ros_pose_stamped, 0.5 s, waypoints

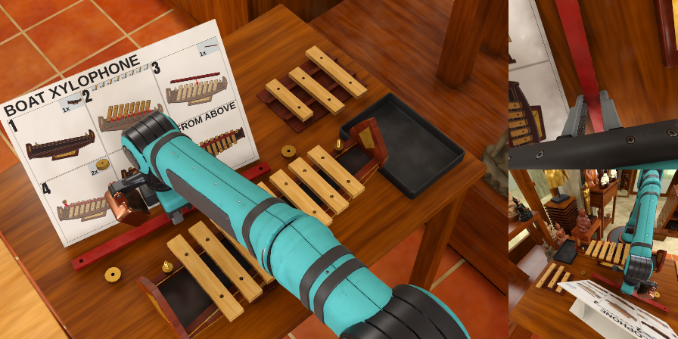R 851 152 27, 1 -1 -100, -100 -1 -1, 21. Camera 160 292 1140, 52 -24 -82, -49 -87 -5
pose: {position: {x: 0.8514, y: 0.1525, z: 0.0274}, orientation: {x: -0.712, y: 0.702, z: -0.005, w: 0.001}}
gripper: {position: 0.0210}

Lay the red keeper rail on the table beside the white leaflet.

pose: {position: {x: 0.8514, y: 0.1524, z: 0.0134}, orientation: {x: -0.712, y: 0.702, z: -0.005, w: 0.001}}
gripper: {position: 0.0353}
